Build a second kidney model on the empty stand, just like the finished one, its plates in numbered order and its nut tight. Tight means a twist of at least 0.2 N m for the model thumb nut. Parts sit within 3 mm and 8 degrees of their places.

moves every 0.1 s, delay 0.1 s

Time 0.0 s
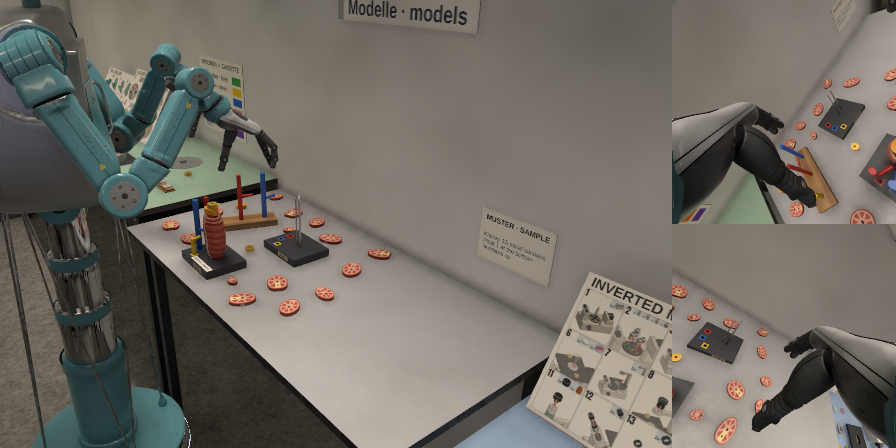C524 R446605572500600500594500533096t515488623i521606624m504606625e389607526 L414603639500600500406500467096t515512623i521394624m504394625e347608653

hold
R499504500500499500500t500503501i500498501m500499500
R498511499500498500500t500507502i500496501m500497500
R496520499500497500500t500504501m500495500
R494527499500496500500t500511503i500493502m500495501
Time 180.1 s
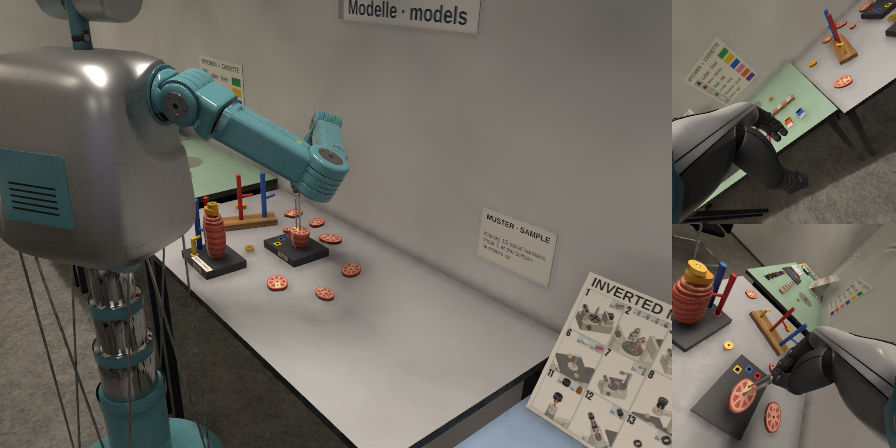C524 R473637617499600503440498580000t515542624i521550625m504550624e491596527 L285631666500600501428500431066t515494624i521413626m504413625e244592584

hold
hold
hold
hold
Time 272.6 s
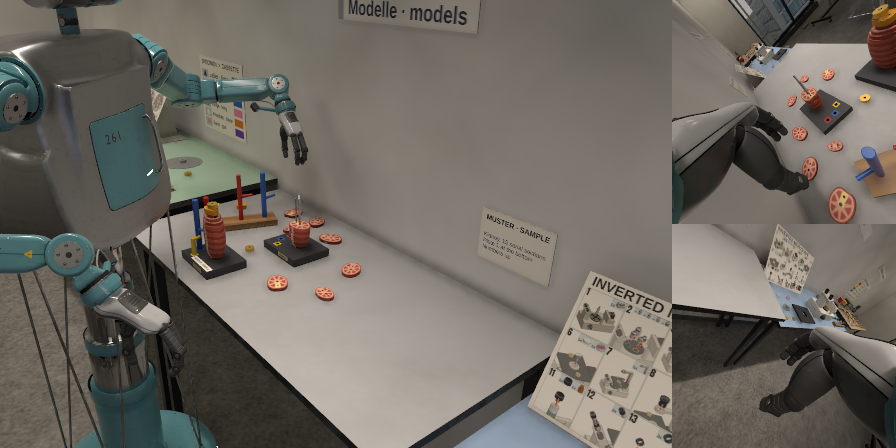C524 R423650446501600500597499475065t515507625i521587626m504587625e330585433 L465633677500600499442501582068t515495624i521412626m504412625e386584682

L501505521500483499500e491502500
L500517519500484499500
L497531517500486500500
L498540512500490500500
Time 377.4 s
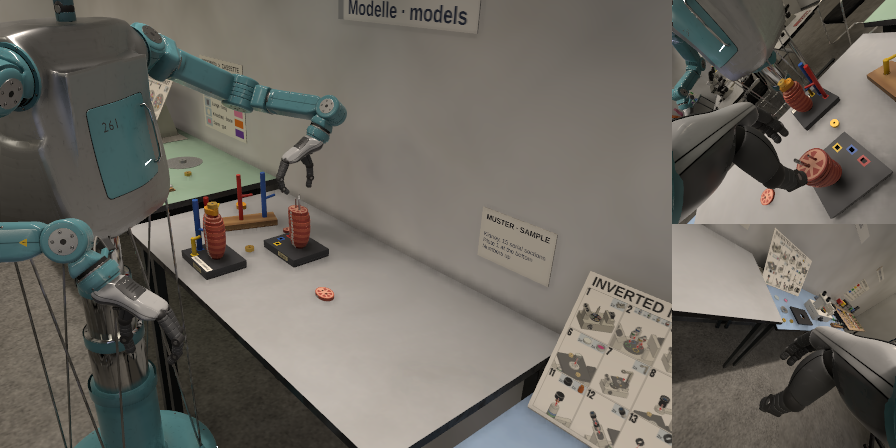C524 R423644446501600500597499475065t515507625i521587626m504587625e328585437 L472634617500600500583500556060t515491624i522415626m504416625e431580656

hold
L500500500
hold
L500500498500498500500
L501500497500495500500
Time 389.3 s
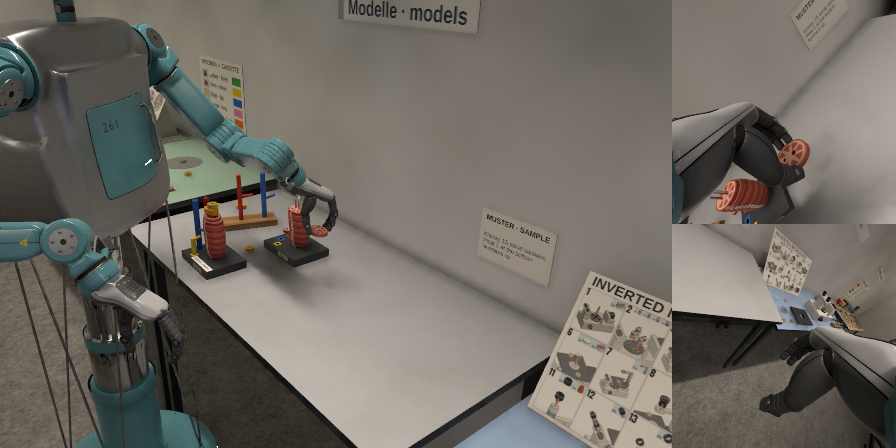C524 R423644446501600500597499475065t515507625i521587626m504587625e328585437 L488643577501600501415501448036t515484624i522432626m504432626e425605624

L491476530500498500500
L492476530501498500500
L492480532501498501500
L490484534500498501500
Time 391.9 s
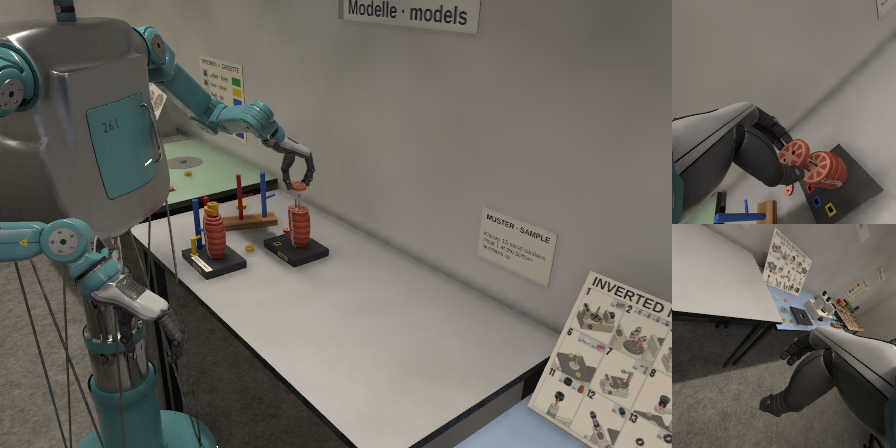C524 R423644446501600500597499475065t515507625i521587626m504587625e328585437 L474634619503600502418504442036t515484624i522432626m504432626e407598661

L500507500
L500504500e501498502
L500502500
hold
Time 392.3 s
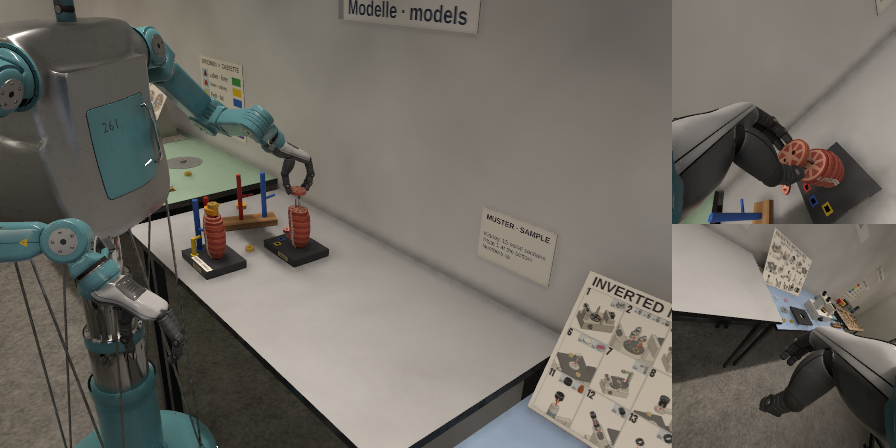C524 R423644446501600500597499475065t515507625i521587626m504587625e328585437 L474636619503600502418504442036t515484624i522432626m504432626e407598661

L500501500
hold
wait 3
L501501499
hold
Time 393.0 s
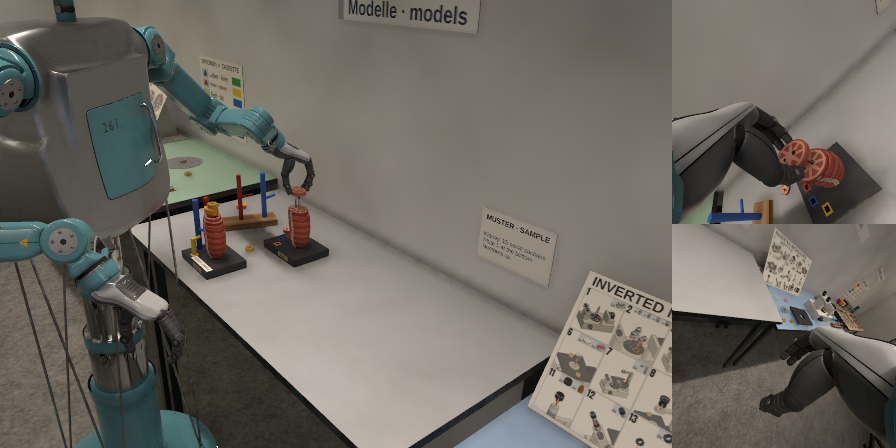C524 R423644446501600500597499475065t515507625i521587626m504587625e328585437 L474637619503600502418504442036t515484624i522432626m504432626e407598661

L501502499
hold
L500502500
hold
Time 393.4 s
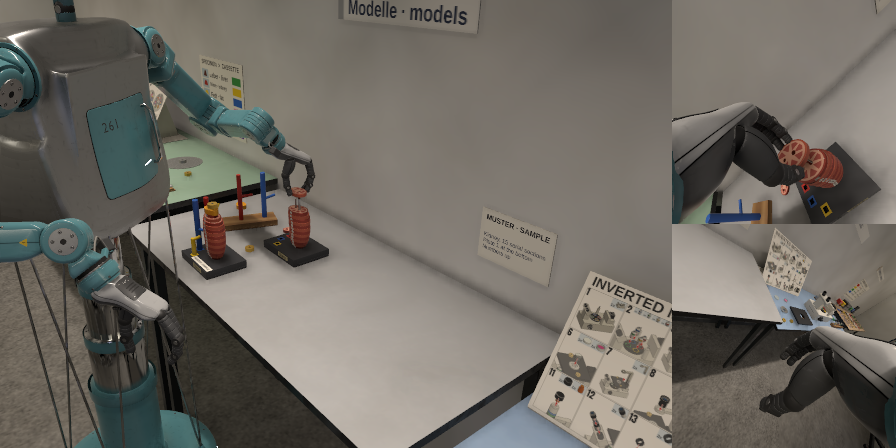C524 R423644446501600500597499475065t515507625i521587626m504587625e328585437 L474638618503600502418504442036t515484624i522432626m504432626e407598661

L500502500
hold
L500502500
hold
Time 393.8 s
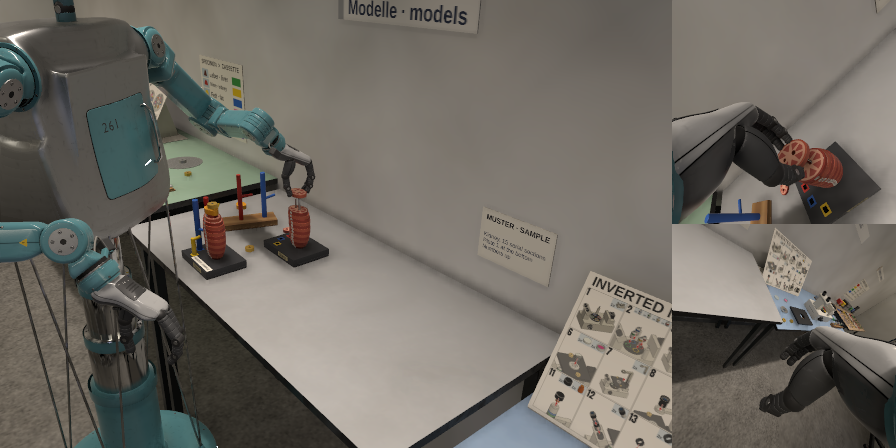C524 R423644446501600500597499475065t515507625i521587626m504587625e328585437 L474638618503600502418504442036t515484624i522432626m504432626e407598661

hold
L500502500
L500504500500500501500
L500505500
L500504500
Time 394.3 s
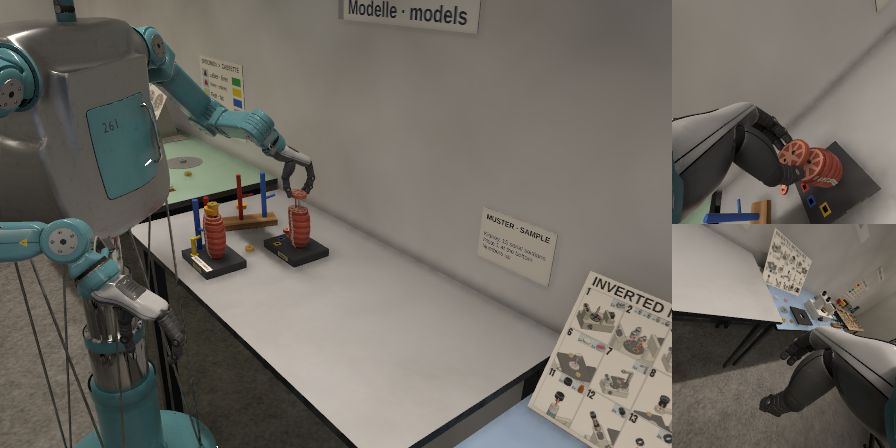C524 R423644446501600500597499475065t515507625i521587626m504587625e328585437 L474639618502600502418503442036t515484624i522432626m504432626e407598661

L499504500
L499503500
L500502500
hold
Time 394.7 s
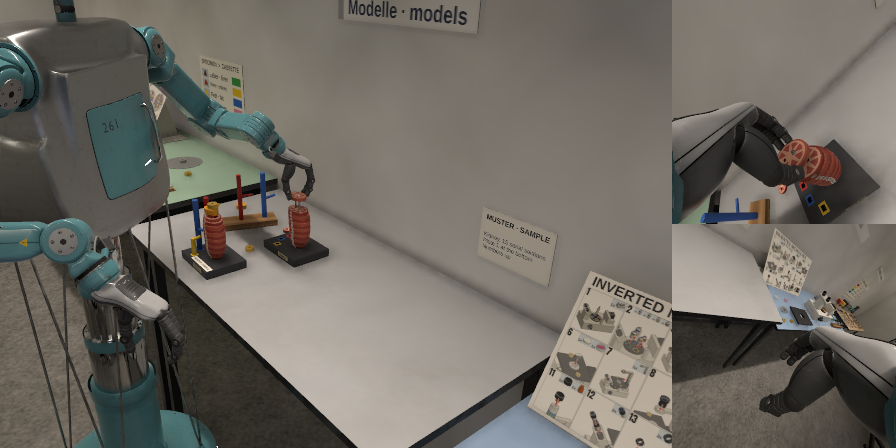C524 R423644446501600500597499475065t515507625i521587626m504587625e328585437 L474641618502600502418503442036t515484624i522432626m504432626e406599661

hold
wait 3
L500501501
L500502501
L500502500
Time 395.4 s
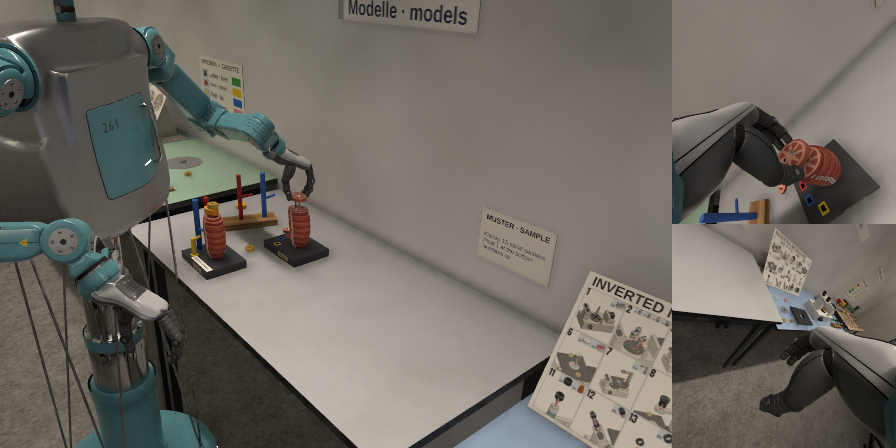C524 R423644446501600500597499475065t515507625i521587626m504587625e328585437 L474641619502600502418503442036t515484624i522432626m504432626e406599661

hold
L500501499
L500502500
L500502500
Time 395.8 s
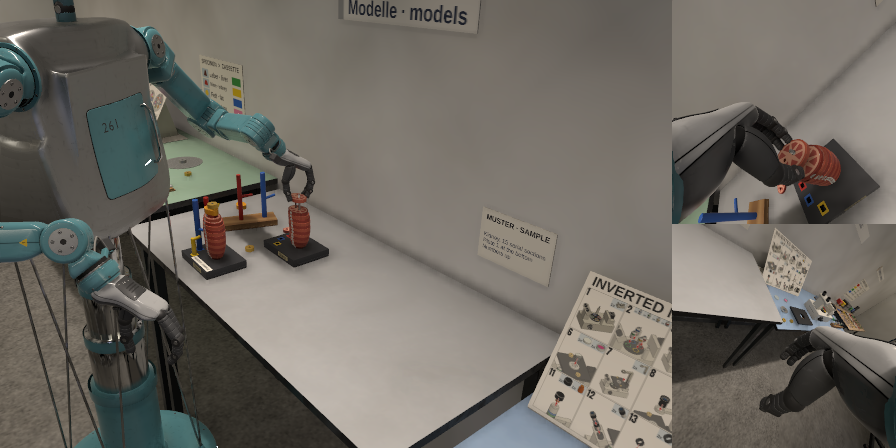C524 R423644446501600500597499475065t515507625i521587626m504587625e328585437 L474642618502600502418503442036t515484624i522432626m504432626e406599660

L500502500
L500501499
hold
hold
L500502500
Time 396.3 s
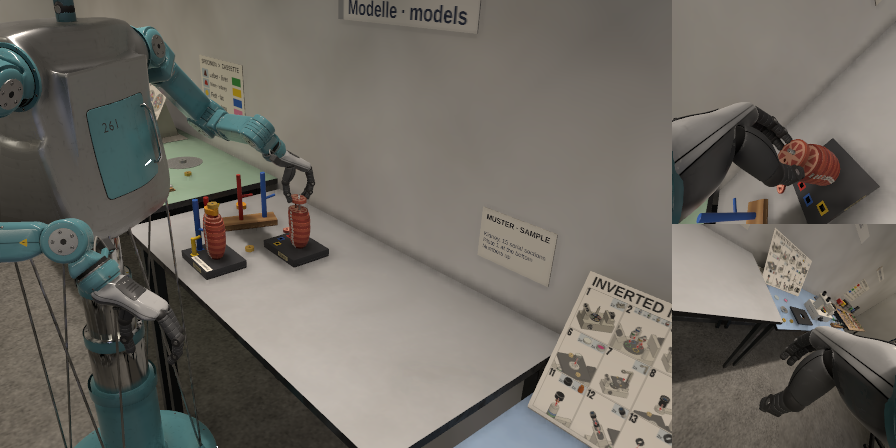C524 R423644446501600500597499475065t515507625i521587626m504587625e328585437 L474642618502600502418503442036t515484624i522432626m504432626e406599660

L501506500
L501510500
L500512500
L500511500
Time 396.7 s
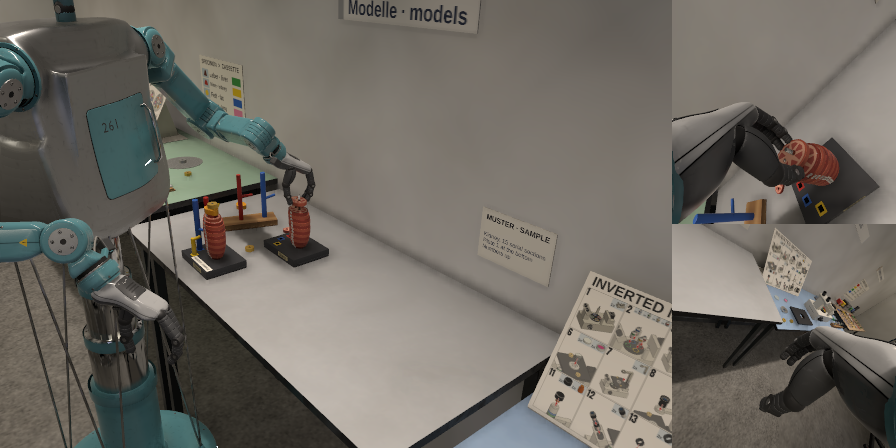C524 R423644446501600500597499475065t515507625i521587626m504587625e328585437 L474645618502600502418503442036t515484624i522432626m504432626e405600660

L500509500
hold
hold
hold
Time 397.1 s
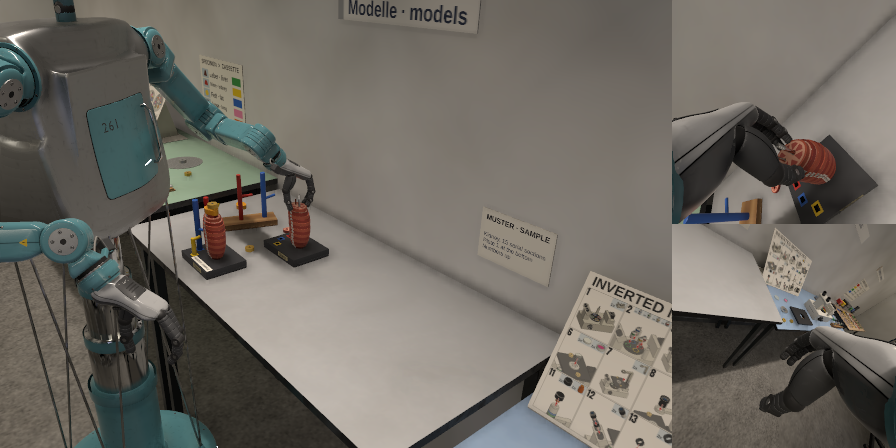C524 R423644446501600500597499475065t515507625i521587626m504587625e328585437 L474648618502600502418503442036t515484624i522432626m504432626e405601659

Lt501492499i499505499m500503499
Lt500501500i500501500m500501500
Li500499500m500499500
Lt500501500i500498500m500498500
Lt500501500i500498500m500497500
Lt500502500i500497500m500497500
Lt500507500i500488500m500489500
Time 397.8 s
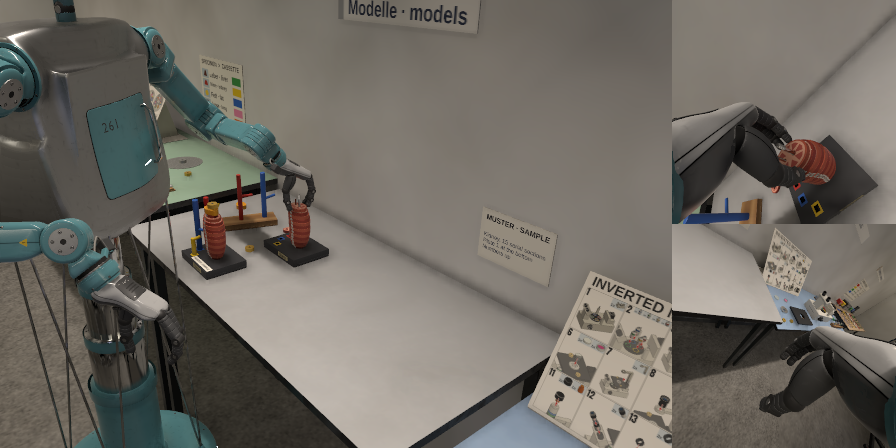C524 R423644446501600500597499475065t515507625i521587626m504587625e328585437 L474648618502600502418503442042t515487625i522429626m504429626e405601659

Lt500506500m500489500
Lt500502500
Lt500498500i500497499
hold
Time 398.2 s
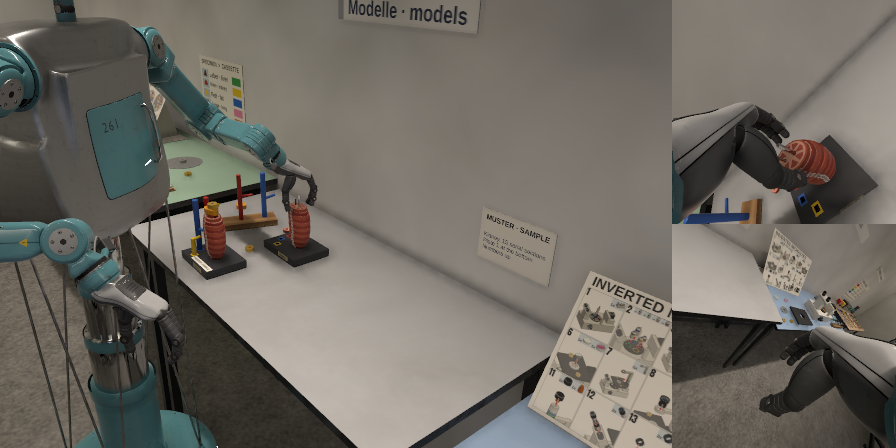C524 R423644446501600500597499475065t515507625i521587626m504587625e328585437 L474648618502600502418503442057t515490625i522418626m504418626e405601659

Lt500498500
L500497500
L500492500499501500500
L500485500
L499480501499500501500
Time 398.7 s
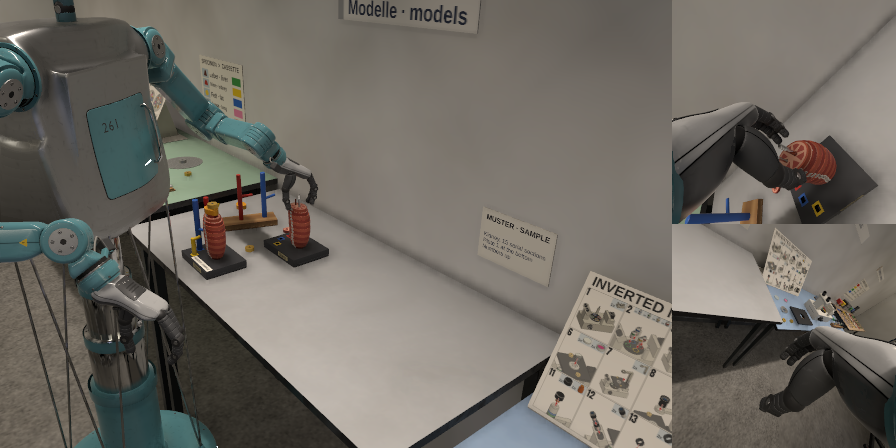C524 R423644446501600500597499475065t515507625i521587626m504587625e328585437 L474646618502600501418503443056t515489625i522418625m504418626e405600660

L500477500
L501477500500500501500
L501480500500500501500
L500485500
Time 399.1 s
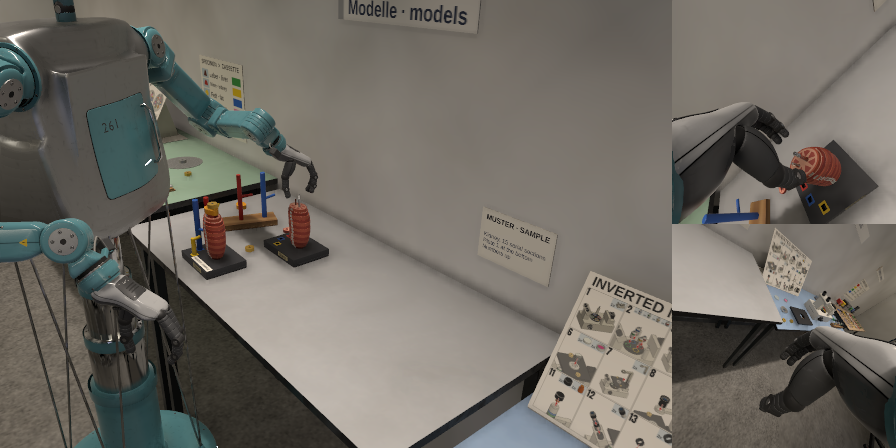C524 R423644446501600500597499475065t515507625i521587626m504587625e328585437 L474637618501600501418501443056t515489625i522418625m504418626e407598661

L500491500500500501500e505495502
hold
hold
hold
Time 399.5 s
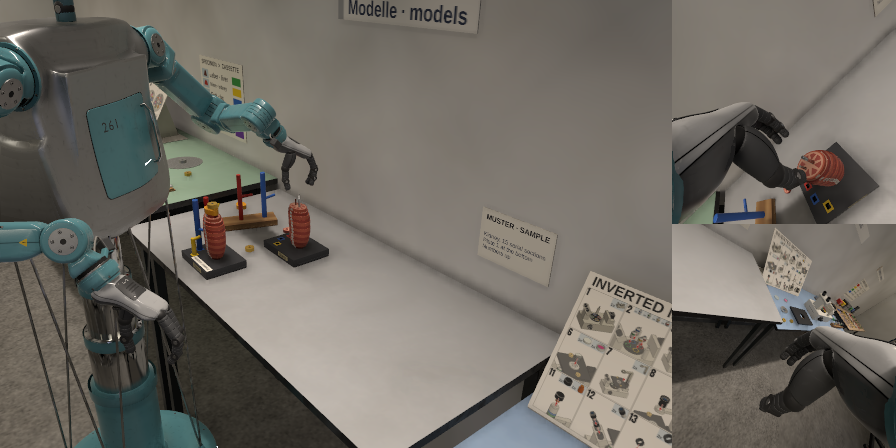C524 R423644446501600500597499475065t515507625i521587626m504587625e328585437 L474633618500600500418500443056t515489625i522418625m504418626e409597661

L500500500
L499500503500498500500t500498500i499502500m500502499
L498501508500495500500t501493500i499504500m500503499
L497501514500492500500t500499500i500501500m500501500
L495501519500489500500t500495500i500503500m500502500
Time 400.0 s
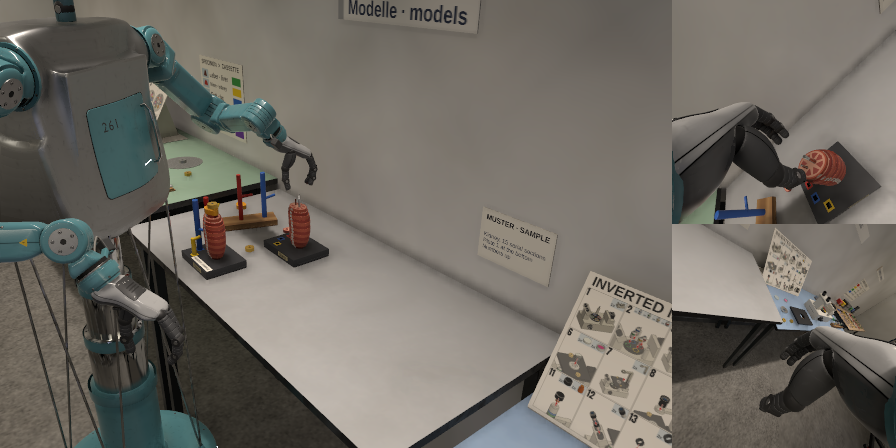C524 R423644446501600500597499475065t515507625i521587626m504587625e328585437 L473634621500600500421500439050t515485625i521420625m504420625e408596662

L493501523500486500500t500499500
L492503526500484500500t500496500
L492505528501483500500t500499500i500502500m500502500
L492508528501482500500t500497500i500502500m500501500
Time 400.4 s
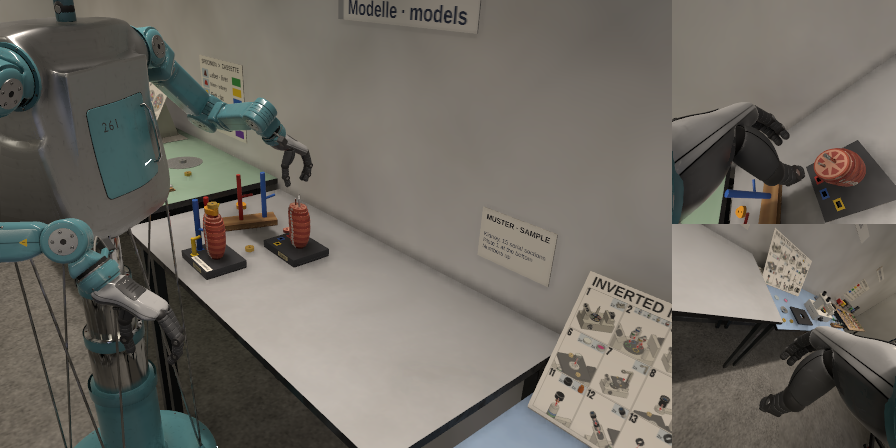C524 R423644446501600500597499475065t515507625i521587626m504587625e328585437 L471634629500600500433500426046t515483625i521422625m504421625e405596664

L493512527500482500500t500493499i500505500m500503500
L493516525500482499500t500501500i500501500m500501500
L493519524501482500500i500499500
L493521523501482500500t500504500e494505498
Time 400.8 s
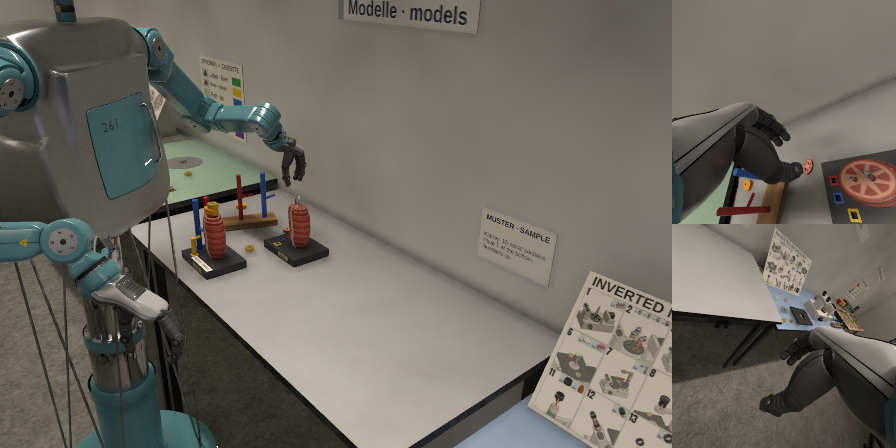C524 R423644446501600500597499475065t515507625i521587626m504587625e328585437 L467640642501600500458500409040t515480624i521425625m504424625e399598665

L494522522501482500500
L494522522500482500500
L494526522500483500500
L495533520501484500500
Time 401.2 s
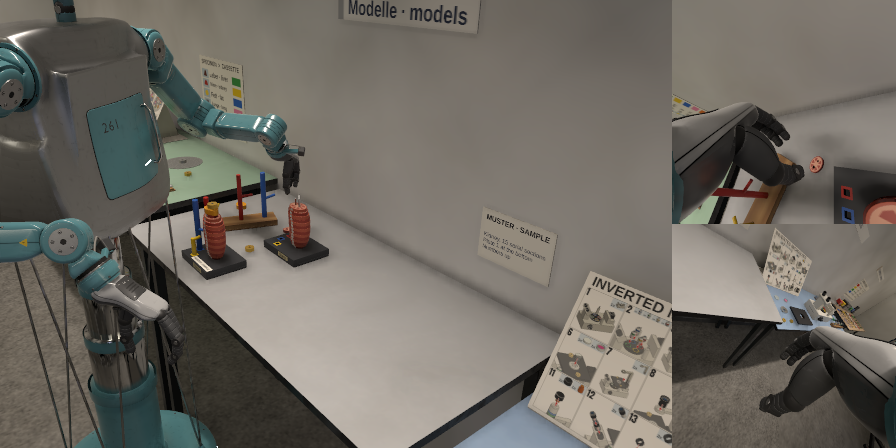C524 R423644446501600500597499475065t515507625i521587626m504587625e328585437 L465650652500600500483500401044t515483624i521424625m504424625e397601663

L497538514501487500500
L498539507500492500500
L499536502500495499500
L499532499e502507489
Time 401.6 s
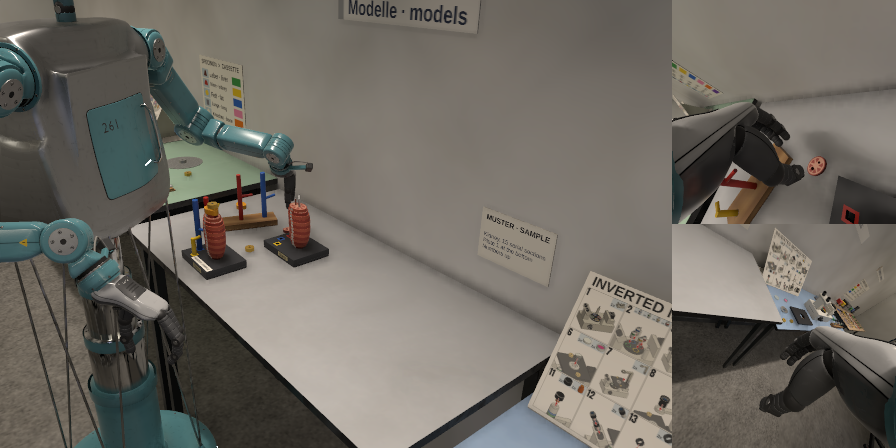C524 R423644446501600500597499475065t515507625i521587626m504587625e328585437 L463666657499600501500501400044t515483624i521424625m504424625e396606657

L499526499500498500500
L500520500
L501515500
L500510500
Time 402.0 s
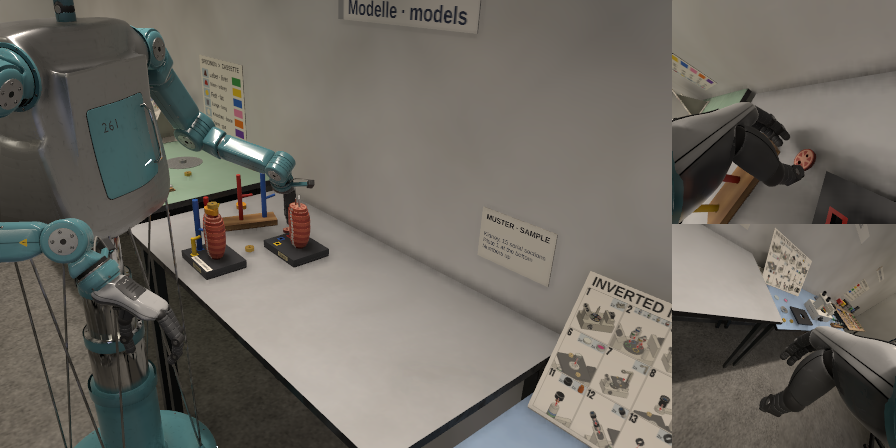C524 R423644446501600500597499475065t515507625i521587626m504587625e328585437 L463676657499600501503501400044t515483624i521424625m504424625e398608653

L500505500
hold
hold
hold
